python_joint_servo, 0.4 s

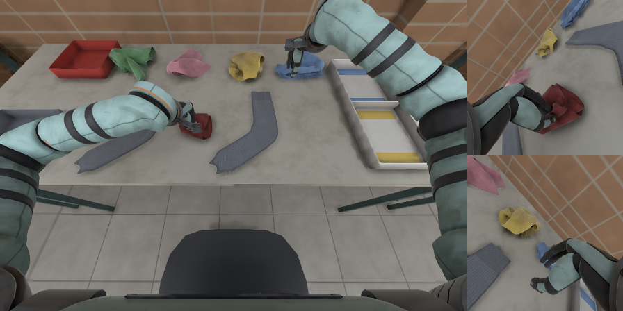R joints 82 52 -48 86 82 -94 75, 672 -187 121, 0 0 -100, 100 0 0, 31, tips 13 18 104, 18 61 105, 3 61 105. L joints 66 56 -50 128 77 -110 107, 500 133 53, 0 0 -100, -100 9 0, 6, tips 13 -31 104, 17 -49 105, 4 -50 105. Torso joints 155. Base. Head 0 49. Camera 194 0 446, 46 0 -89, 0 -100 0
right.servo_j([1.425, 0.905, -0.835, 1.502, 1.425, -1.644, 1.314])
right.gripper.move(0.031)
right.move_thumb(0.013, 0.018, 0.104)
right.move_index(0.018, 0.061, 0.105)
right.move_middle(0.003, 0.061, 0.105)
left.servo_j([1.153, 0.980, -0.867, 2.230, 1.349, -1.915, 1.860])
left.gripper.move(0.006)
left.move_thumb(0.013, -0.031, 0.104)
left.move_index(0.017, -0.049, 0.105)
left.move_middle(0.004, -0.050, 0.105)
torso.move(0.155)
base.move(0.000, 0.000, 0.000)
head.move(0.000, 0.849)

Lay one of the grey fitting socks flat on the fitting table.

left.servo_j([1.154, 0.987, -0.872, 2.257, 1.361, -1.932, 1.888])
left.gripper.move(0.021)
left.move_thumb(0.013, -0.024, 0.105)
left.move_index(0.018, -0.055, 0.106)
left.move_middle(0.004, -0.055, 0.105)
